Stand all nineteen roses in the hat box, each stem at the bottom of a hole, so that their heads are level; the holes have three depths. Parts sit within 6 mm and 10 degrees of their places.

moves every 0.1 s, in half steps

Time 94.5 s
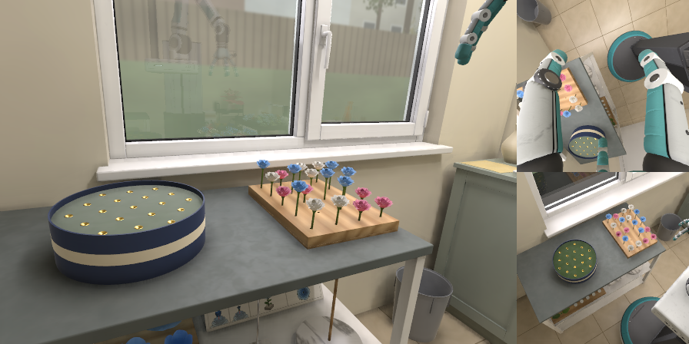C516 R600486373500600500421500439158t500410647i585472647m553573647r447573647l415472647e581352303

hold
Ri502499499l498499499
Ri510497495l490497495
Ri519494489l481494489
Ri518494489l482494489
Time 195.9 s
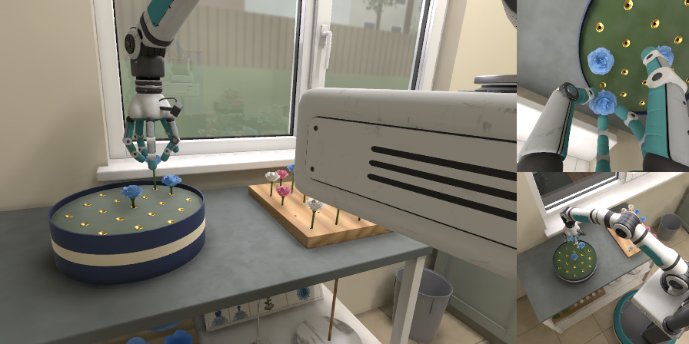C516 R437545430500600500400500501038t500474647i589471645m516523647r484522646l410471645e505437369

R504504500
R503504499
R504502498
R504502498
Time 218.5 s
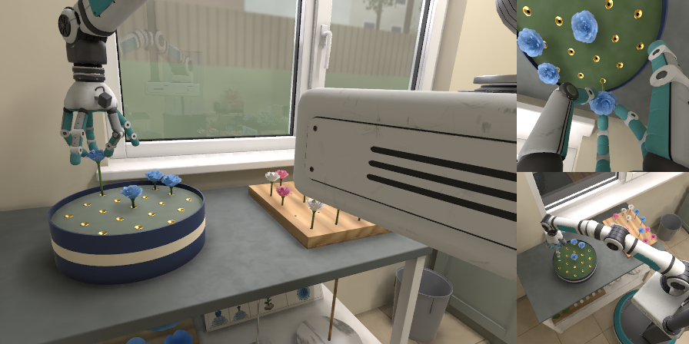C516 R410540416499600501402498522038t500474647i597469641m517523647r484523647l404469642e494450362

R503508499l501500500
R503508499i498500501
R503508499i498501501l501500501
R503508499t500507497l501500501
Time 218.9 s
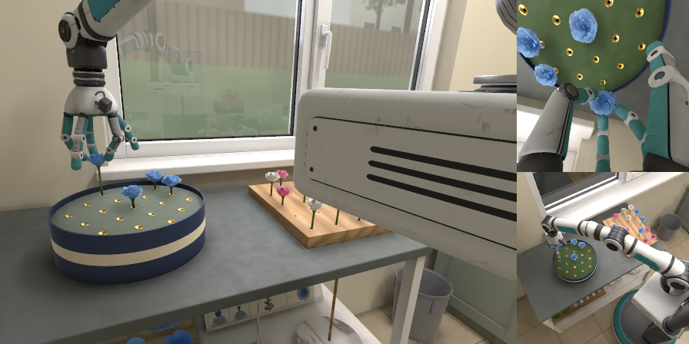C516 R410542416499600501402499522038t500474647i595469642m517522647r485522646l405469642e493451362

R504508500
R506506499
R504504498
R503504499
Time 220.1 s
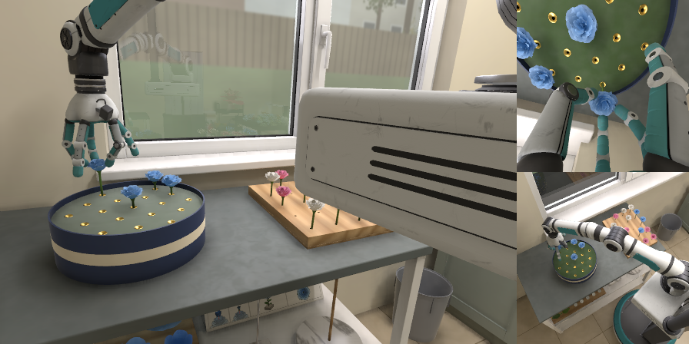C516 R410545416498600501402498522038t500474647i593470643m516523647r484522647l407470643e493453362

Rr503496498
R506498499
hold
hold
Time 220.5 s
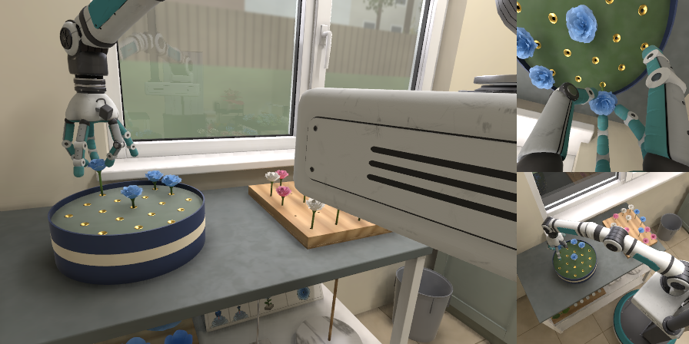C516 R410545416499600501402498522038t500474647i591470645m516522647r484522646l409471645e493452362

R504492498
R504482498
R503470499
R502462501
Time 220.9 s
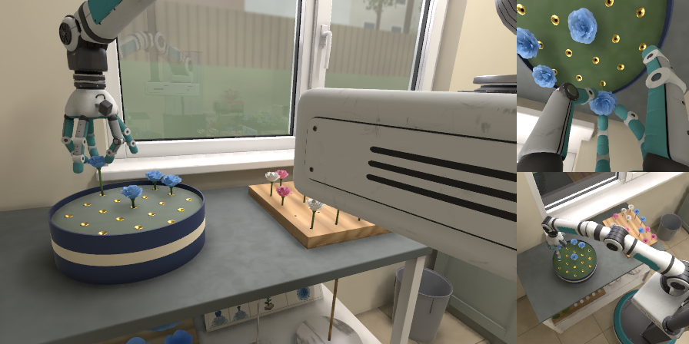C516 R410542416499600501402498522038t500474647i590470645m516522647r484522646l410471645e494451362

R503458499i499501501m495492496l501500500
R503458499
R503456499
R502456497
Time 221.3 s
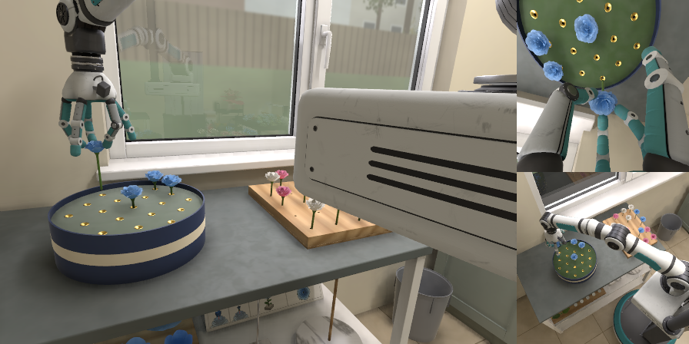C516 R409533416498600501402498522038t500474647i590471645m516522647r484522646l411471645e494447361

R502464485
R503476473
R502490463
R499500460
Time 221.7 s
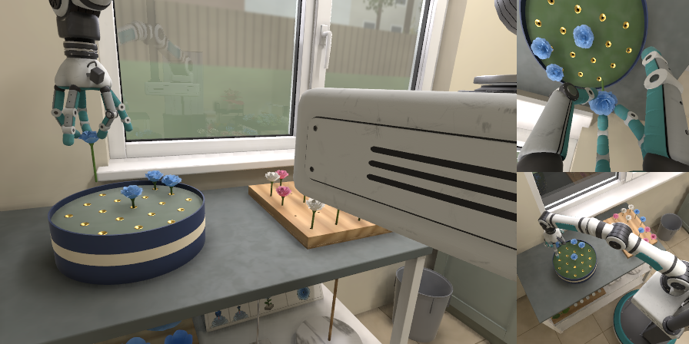C516 R409528411499600501402498522038t500474647i590471646m516522647r484522646l411471645e495441358

R500506458
R499508460
R501512468
R502518475
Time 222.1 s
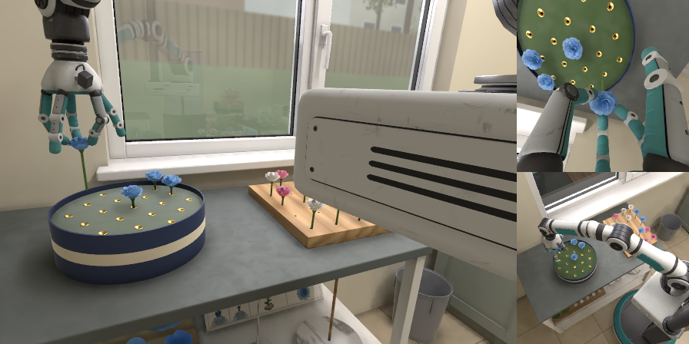C516 R409531402499600501402498522038t500474647i590471646m516522647r484522646l411471645e495437354

R501518487
R503514495
hold
R504500500
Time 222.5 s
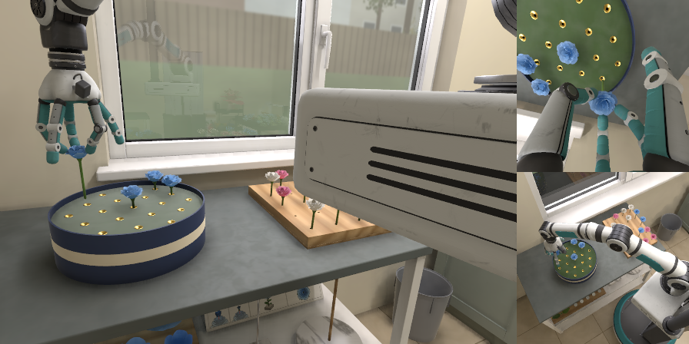C516 R408534401499600501402498522038t500474647i590471646m516522647r484522646l411471645e495437354

hold
hold
R503498499
R503502499
R503506502501500498500
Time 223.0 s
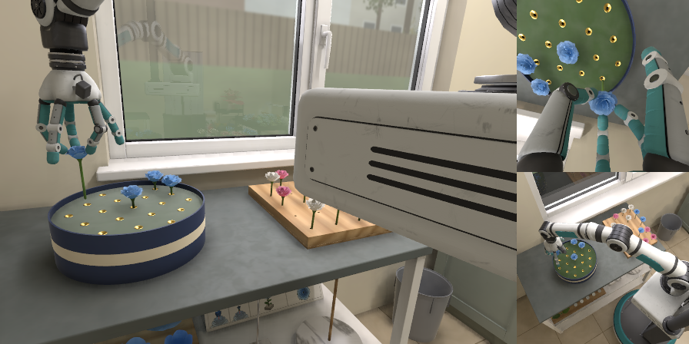C516 R408535401499600501402498522038t500474647i590471646m516522647r484522646l411471645e494438354

R503508502499500497500
R502508501
R503508502
R504510500
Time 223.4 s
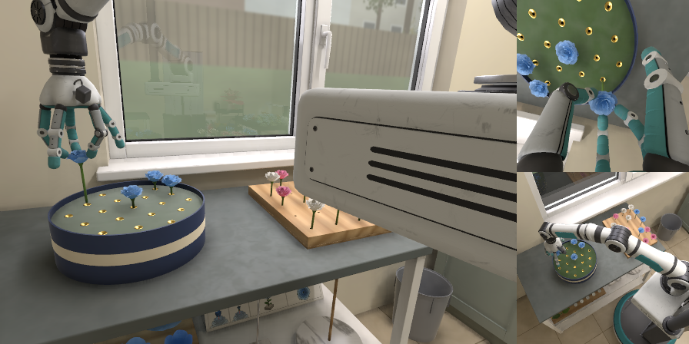C516 R408537401500600501402500522038t500474647i590471646m516522647r484522646l411471645e494440355

R504510498
R504508498
R503508499
R503508499
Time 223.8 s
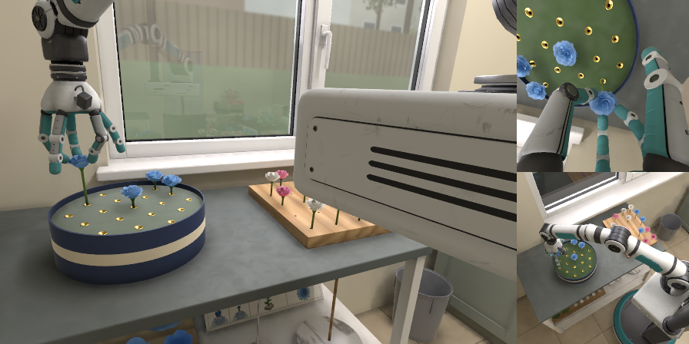C516 R409540401500600501402500522038t500474647i590471646m516522647r484522646l411471645e493441355

R503508499
R503508499
R503508499
R503508499
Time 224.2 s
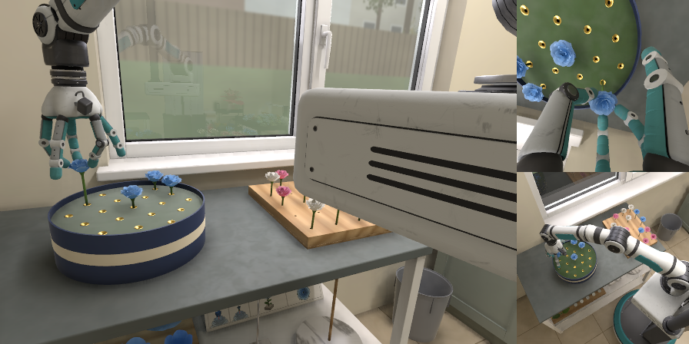C516 R408542401500600501402500522038t500474647i590471646m516522647r484522646l411471645e493442355

R504510500
R504510500
R503506499
R503502499
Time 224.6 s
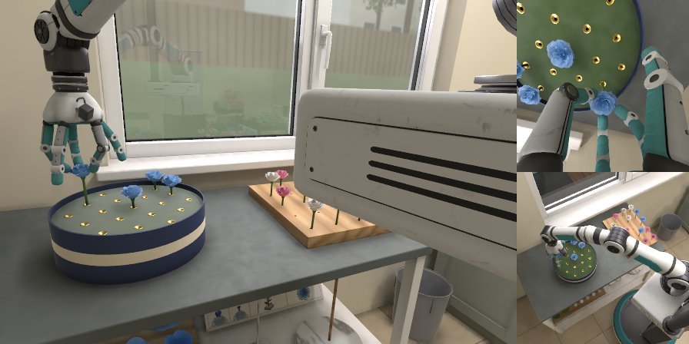C516 R408545401500600501402500522038t500474647i590471646m516522647r484522646l411471645e492444355

R503502499
R503502499i500499499m495493497r503497499
R503502499
R503502499
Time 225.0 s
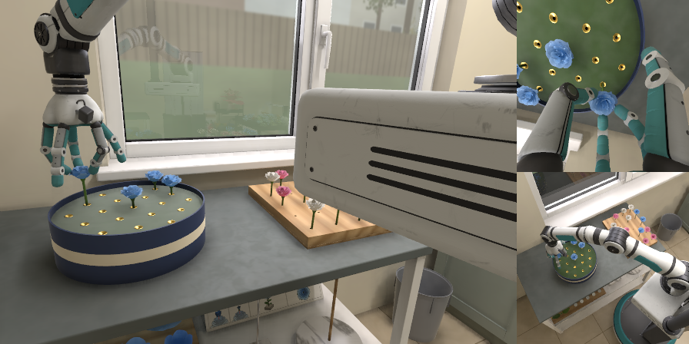C516 R408546401500600501402500522038t500474647i589471645m516523647r484522647l411471645e492444355

R503502499
R503502499
R503504499
R503506499
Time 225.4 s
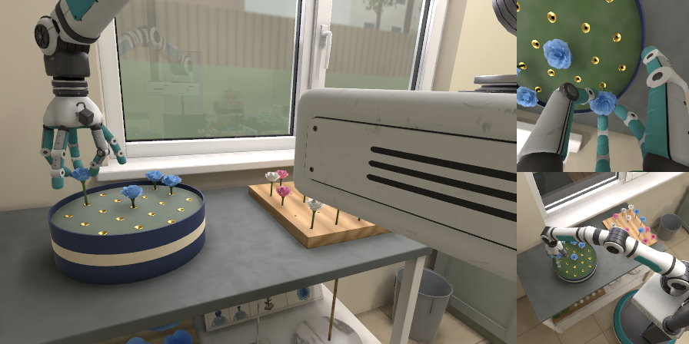C516 R408547401500600501402500522038t500474647i589470645m516523647r484522647l411471645e492445356

R503508499
R503508499
R504508500
R503506499
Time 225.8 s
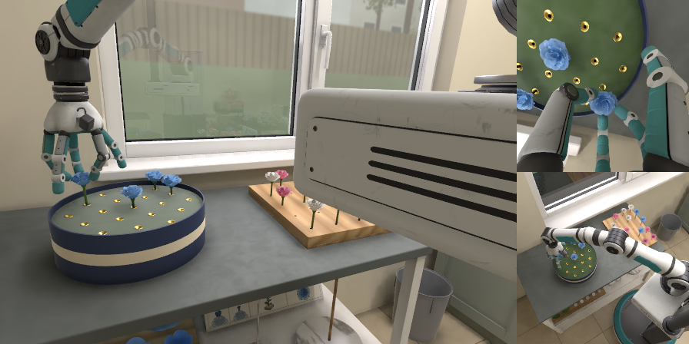C516 R408549401500600501402500522038t500474647i589470645m516523647r484522647l411471645e491446356

R503504499
R503502499i500501501m495491496
R504502498
R504502498
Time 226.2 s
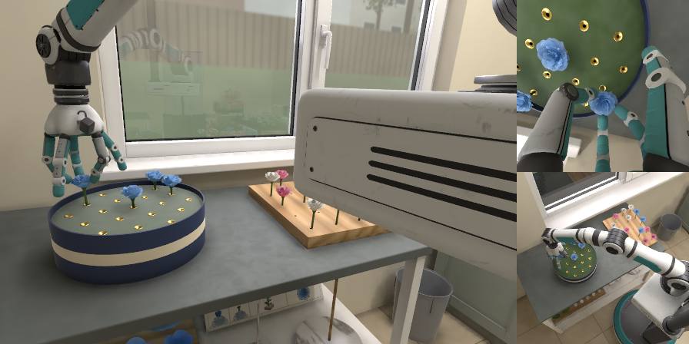C516 R408551401500600501402500522038t500474647i590471645m516523647r484522647l411471645e491447356

R503502499
R504502500
R504502500
R504504500
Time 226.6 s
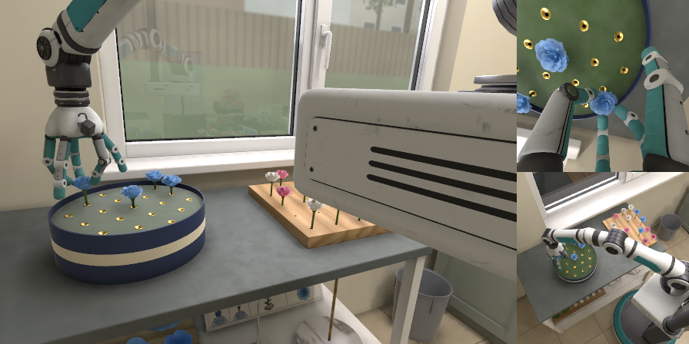C516 R409552401500600501402500522038t500474647i590471646m516523647r484522647l411471645e491447356

R503506499
R503508499
R503508499
R504508500
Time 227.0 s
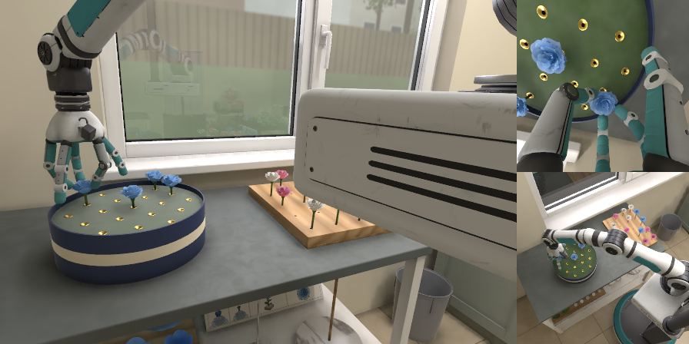C516 R409554401500600501402500522038t500474647i590471646m516523647r484522647l411471645e491449356

R504506500
R503504499
Ri500499499m496492496
R503502499
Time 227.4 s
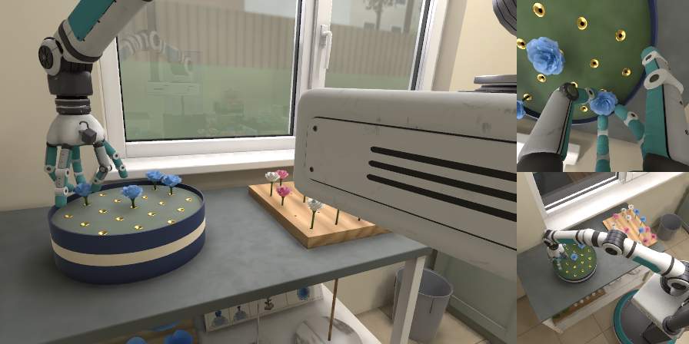C516 R409555401500600501402500522038t500474647i589471646m516523647r484522647l411471645e491450356

hold
R506504499
R506506499
R503496499i500501500m496493497
hold
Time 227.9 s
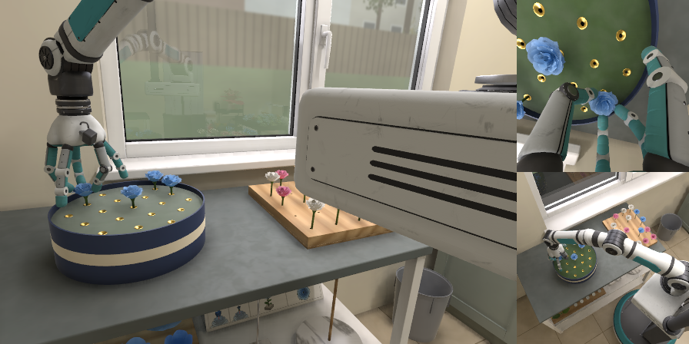C516 R409555401500600501402500522038t500474647i589471645m516522647r484522647l411471645e491450356

hold
Rm495492497
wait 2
Rt500506498m496494498r503498499
Rt500502499m499498499r501499499
Rt500499500m500501500r499500500
Rr499501500
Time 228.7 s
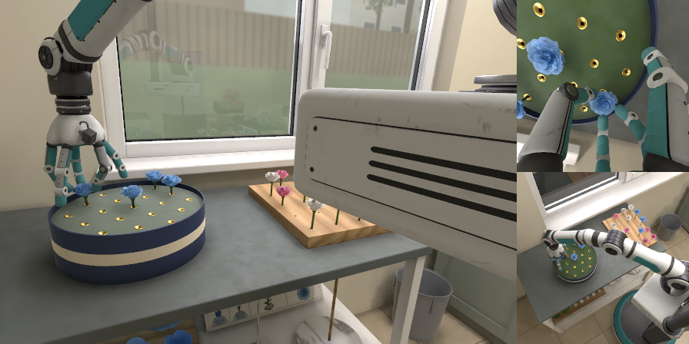C516 R409555401500600501402500522039t500473647i589471645m517523647r484523647l411471645e491450356

Rt500499500m501501500
Rr499501500
Rt500497500i502499499m502502500r498503500l498500499
Rt500494500i509497495m503504500r497504500l491497495
Ri513496493m502503500r498503500l487496492
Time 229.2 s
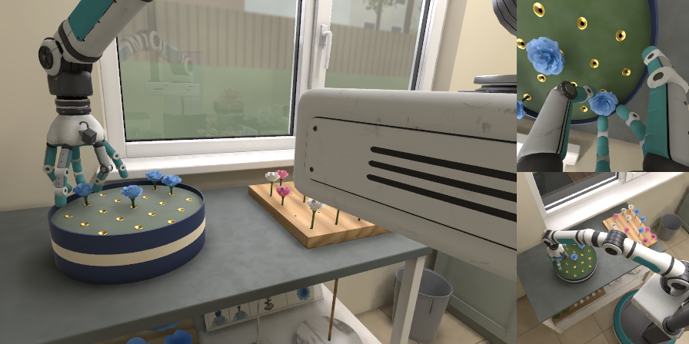C516 R409555401500600501402500522046t500470647i592471644m519526647r482526647l408470644e491450356

Rt500497499i517494489m501501499l487496492
Ri514495490l488496492
Ri510497492l491497493
Ri506498495l492497493
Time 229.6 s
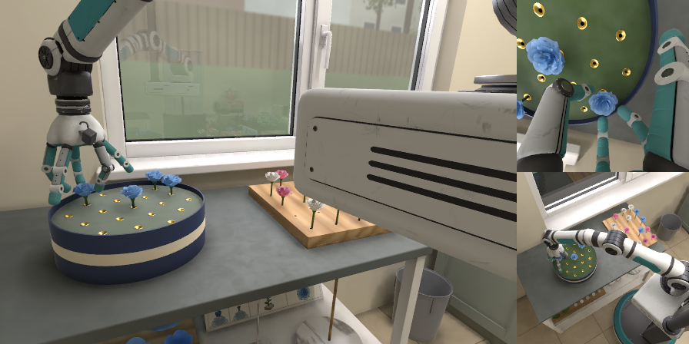C516 R409555401500600501402500522050t500467646i609465632m519527646r480527647l393465634e491450356

hold
Ri502499498l496499497
hold
hold
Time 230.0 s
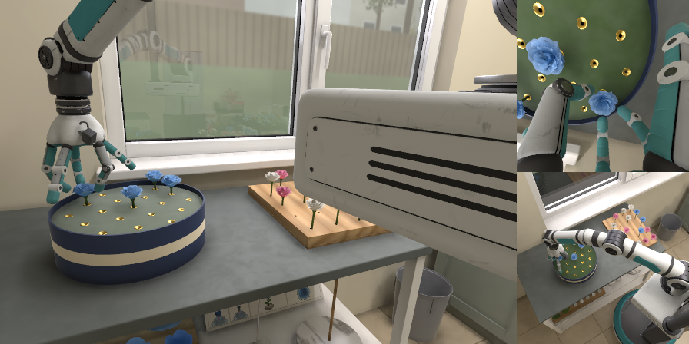C516 R409555401500600501402500522050t500467646i612464629m519527646r480527647l387463629e491450356

R503490499
R503480499
R504468498
R504460500
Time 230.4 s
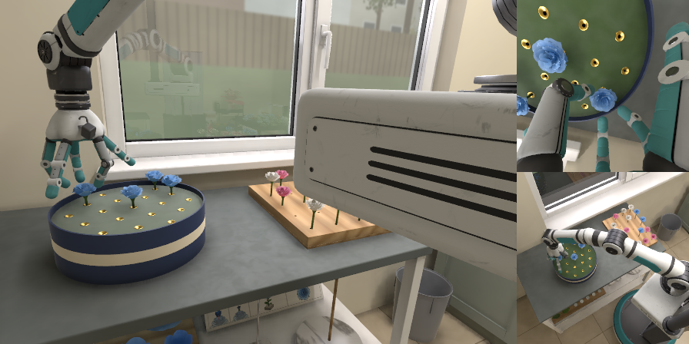C516 R409552401500600501402500522050t500467646i612463629m519527646r480527647l387463629e491447356

R506450501
R510444504t500498500m501502500r499502499
R526448514t500497500m502502500
R548458525
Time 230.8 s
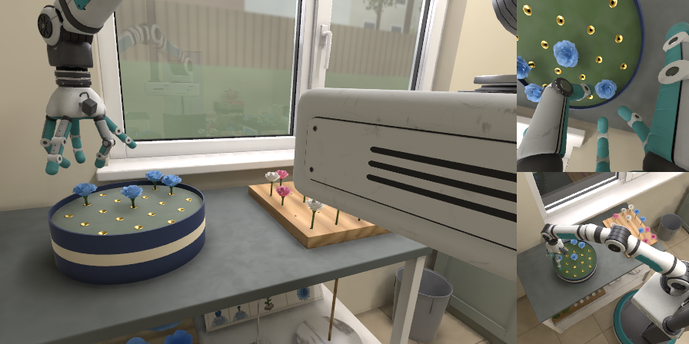C516 R411541403500600501402500522053t500465646i612463629m520528646r480528646l387463629e494440356

R568474535500502500500m501501500r499501500
R578488542
R581496544500502500500
R581498544
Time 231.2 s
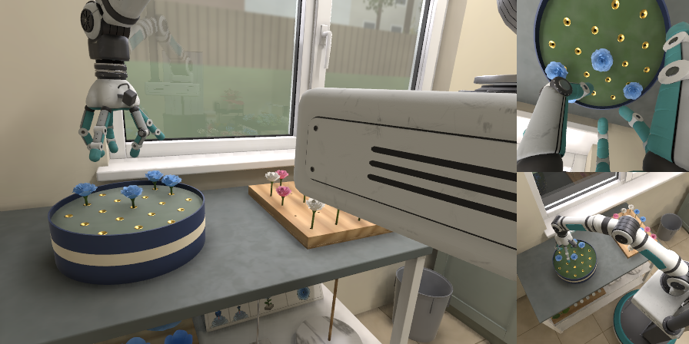C516 R427538412499600501403499523055t500464646i612463629m521529646r479529646l387463629e503429359

R584498543
R585496541502502501500
R587498543
R587500543
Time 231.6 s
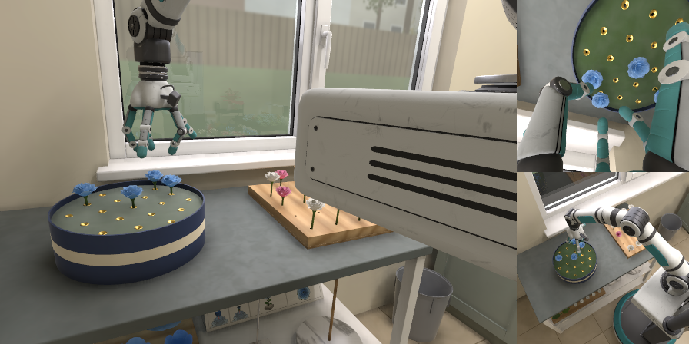C516 R445538421499600502403498524055t500464646i612463629m521529646r479529646l387463629e512422363

R584502543
R579500543500502500500
R580500541
R580500541
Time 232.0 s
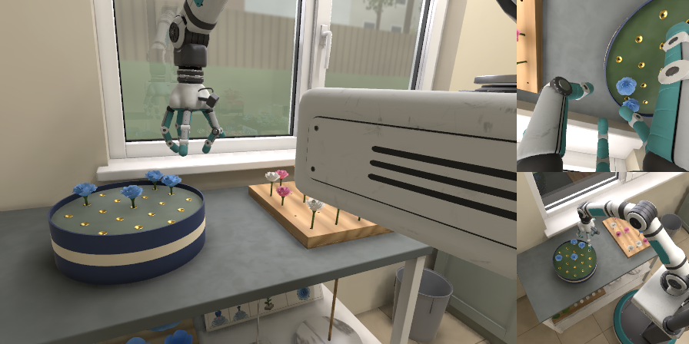C516 R462539431498600502403498524055t500464646i612463629m521529646r479529646l387463629e520418367

R582498542
R583496545500502500500
R582498547
R581500544
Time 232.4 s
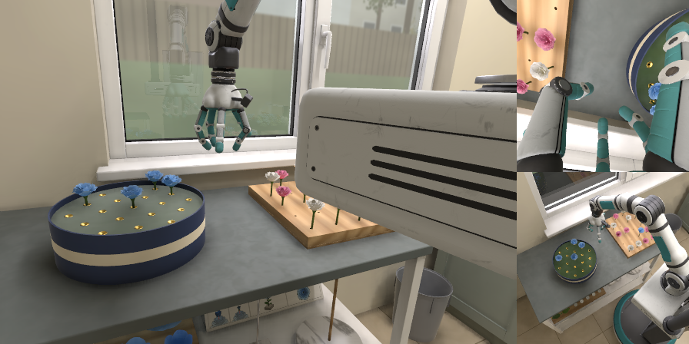C516 R480539441498600501403498525055t500464646i612463629m521529646r479529646l387463629e528417371

R581500544
R581498544502502501500
R581498544
R581496544
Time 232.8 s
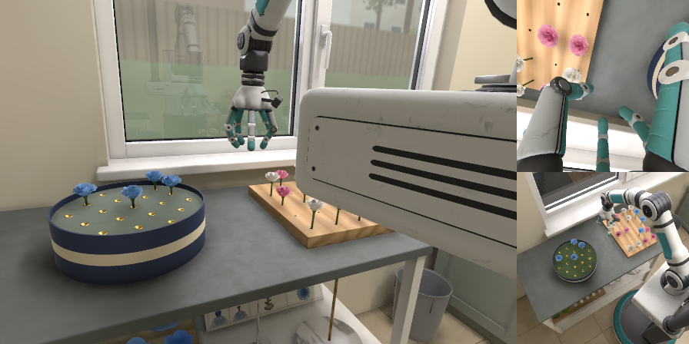C516 R497539451497600502403497526055t500464646i612463629m521529646r479529646l387463629e536416375

R577506543
R570522539500502500500
R550544526
R525560513
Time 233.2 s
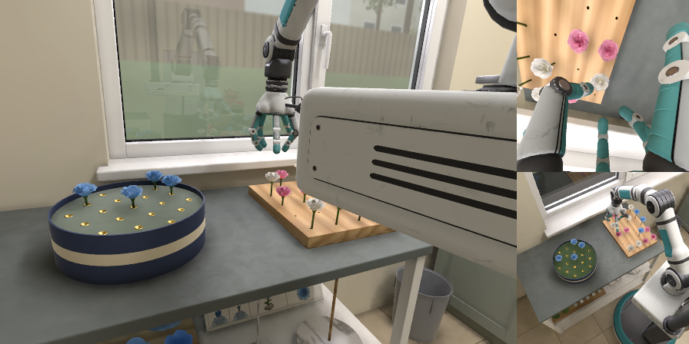C516 R512544460497600501404497527055t500464646i612463629m521529646r479529646l387463629e542420381

R508562503
R499556497
R498548496
R498540499
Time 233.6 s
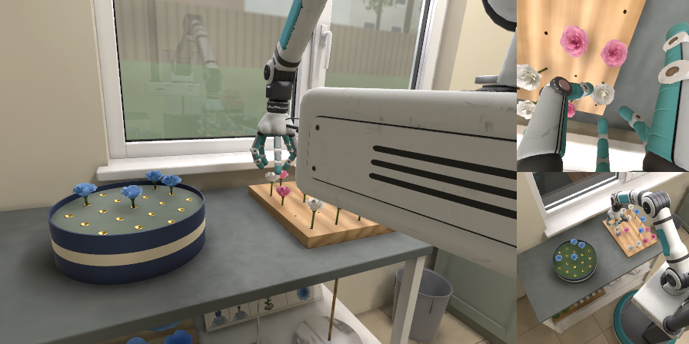C516 R512557460498600501404497527055t500464646i612463629m521529646r479529646l387463629e540427386

R500528500
R501520498
R502510497
hold
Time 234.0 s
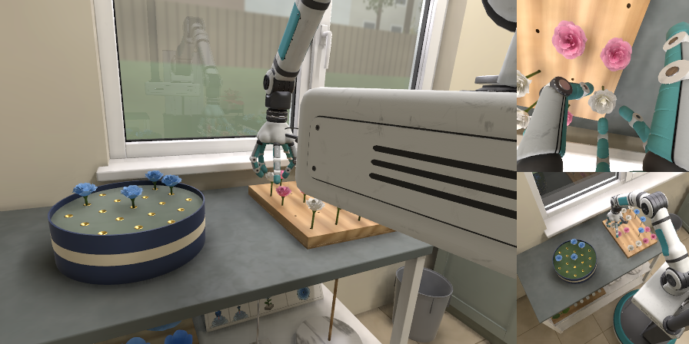C516 R512562460498600502404497527055t500464646i612463629m521529646r479529646l387463629e540430388

hold
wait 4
R498498499
hold
hold
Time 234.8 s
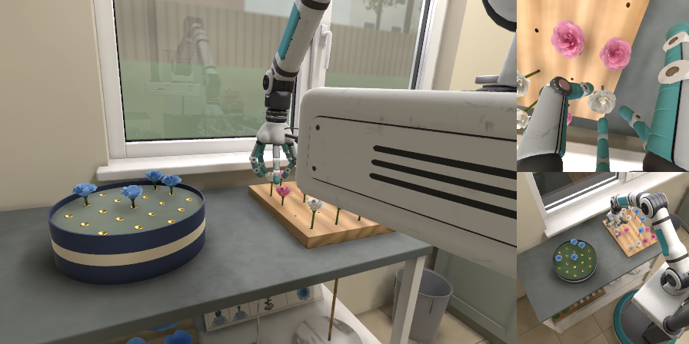C516 R512562460497600502404497527055t500464646i612463629m521529646r479529646l387463629e539430388

hold
Rt500503500m498498500r501498500
Rt500506500m496495500r503495500
Rt500509500m494492500r505493500
Rt500511500m494492500r506491500
Rt500503499i499500501m498498499r501498499l501500501
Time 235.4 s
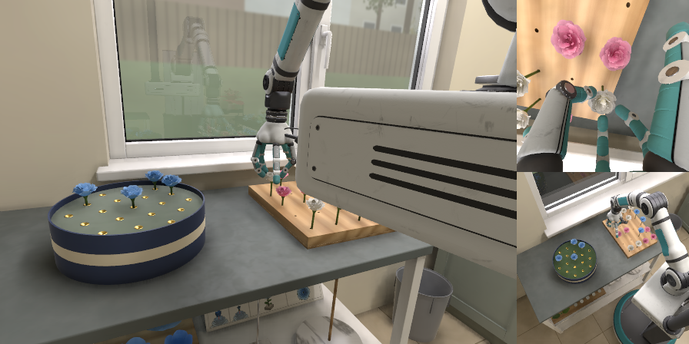C516 R512562460497600502404497527040t500472647i612463629m517523647r483523646l387463629e539430388

Rt500505497i496501504m497496497r503497498l504501503
Rt500505497i494502505m497495497l507502506
Rt500506498i494502505r503496499
Ri494502505l506502505
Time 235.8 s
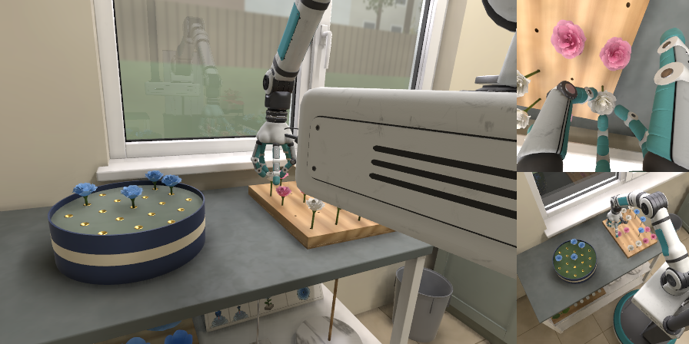C516 R512562460497600502404497527038t500473646i607465634m516522646r484522646l393465634e539430388

Ri494502505l506502505
Ri494502504l506502505
R501494498i494502504l506502504
R502484497i494502504l503501502
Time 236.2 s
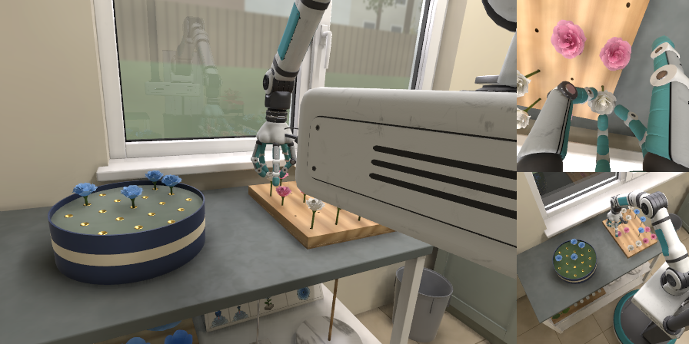C516 R512562460497600502404497527038t500473646i600467639m516522646r484522646l399467640e539430388

R504472498i493502504
R504462498i493502504l503501502
R504450498
R502440497i495502502
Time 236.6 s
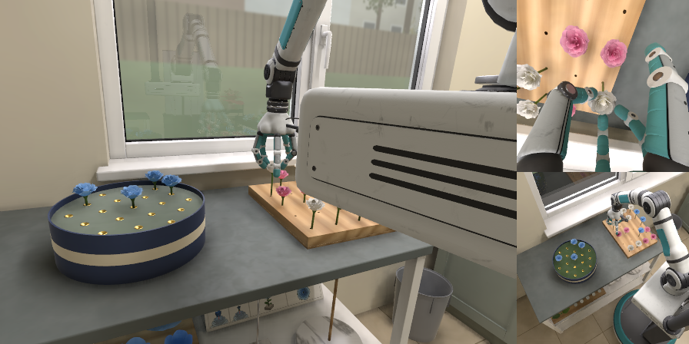C516 R513554460497600502404497527038t500473646i593469643m516522646r484522646l403468642e541425385

R494434494
R483432489
R462440481498502499500
R439458473
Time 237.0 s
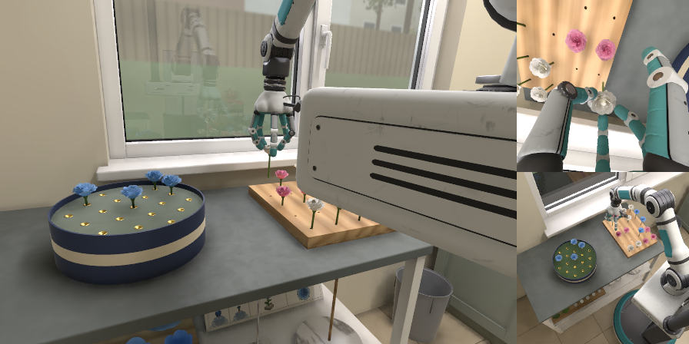C516 R508540458498600502404497528038t500473646i589471645m516522646r484522646l404469642e540418379

R421476467500502500500
R415482466500504500500
R414482465
R415482463498502499500
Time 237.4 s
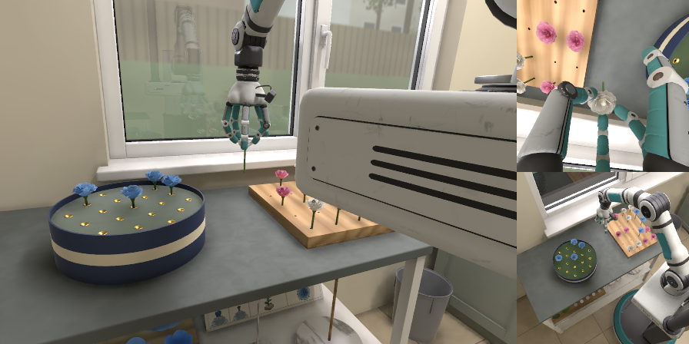C516 R490536450498600502405498530038t500473646i589471645m516522646r484522646l404469642e533417374

R416484464498502499500
R418484465
R417484467499502502500
R417486467499504502500
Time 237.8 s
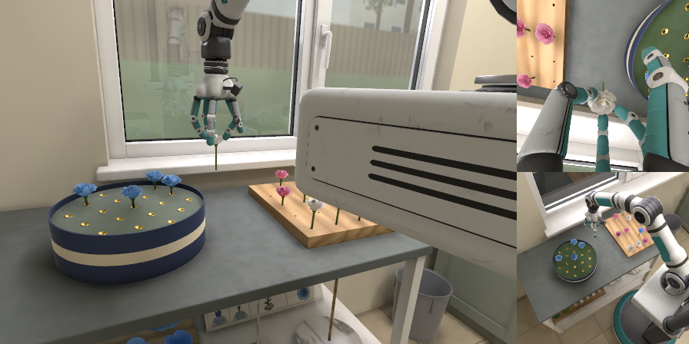C516 R471532443499600501405499531038t500473646i589471645m516522646r484522646l404469642e524419371

R415486466
R415484466500502500500
R416484464498504499500
R418486465
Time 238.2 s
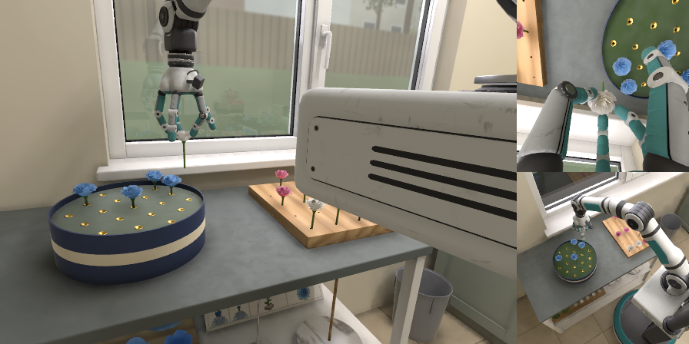C516 R452529435500600500406500534038t500473646i589471645m516522646r484522646l404469642e516423368

R420486466
R420484466499502502500
R420486466500504500500
R421490467
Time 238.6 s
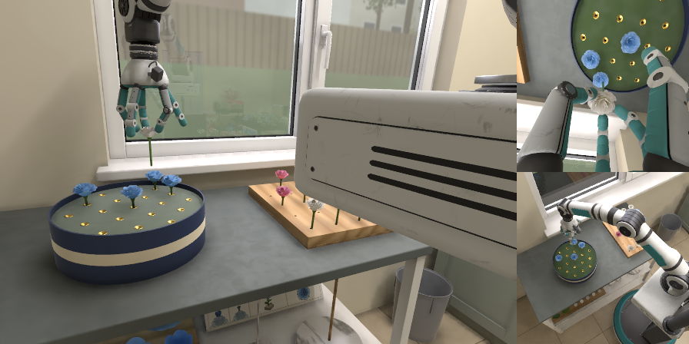C516 R433527427500600500407500536038t500473646i589471645m516522646r484522646l404469642e507430365

R439508473499502502500
R465532485499502502500
R485548493
R496548495
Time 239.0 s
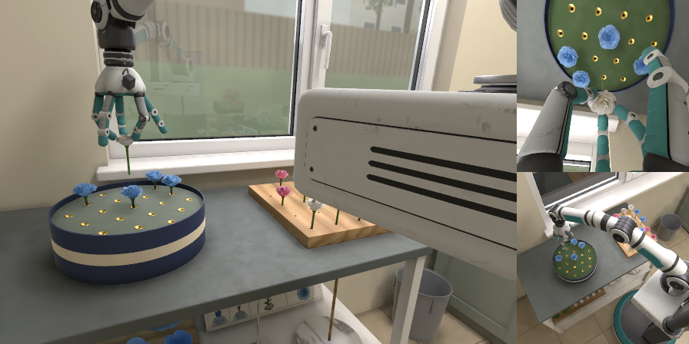C516 R423533423501600500407501537038t500473646i589471645m516522646r484522646l404469642e501439365

R502538497
R504526498
R503514499
hold
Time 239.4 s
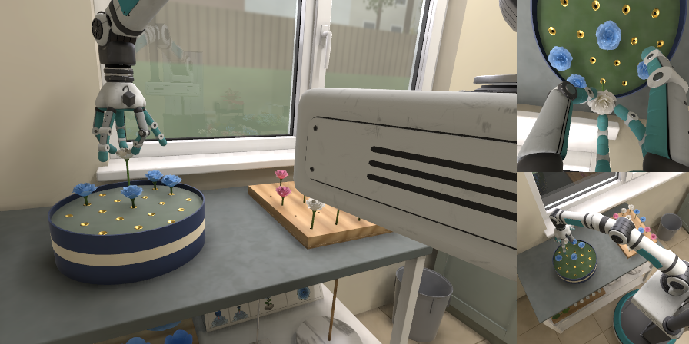C516 R423540423500600500407500537038t500473646i589471645m516522646r484522646l404469642e500442365

hold
hold
Rm498496499r503496498
R504498500
hold
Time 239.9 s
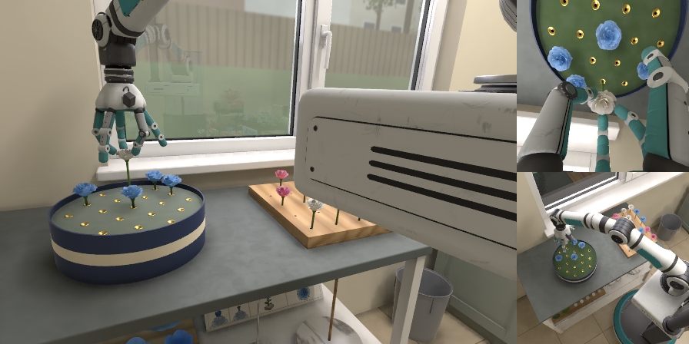C516 R423540423500600500407500537038t500473646i589471645m517522646r485522646l404469642e500442365

hold
hold
R506500499502500501500
R504504498503500502500
R502506497503500502500
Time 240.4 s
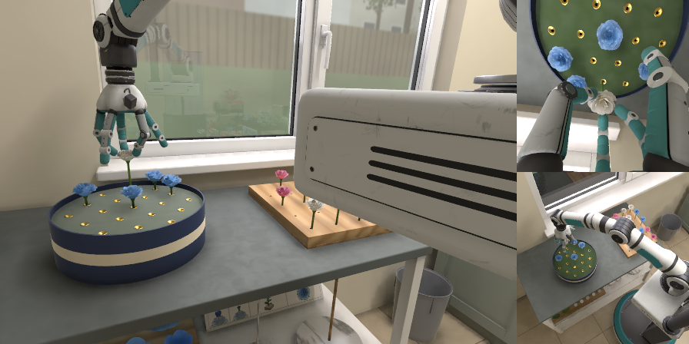C516 R423541423499600501407499537038t500473646i589471645m517522646r485522646l404469642e500441365

R501506498
R503508499
R503510499
R503508499
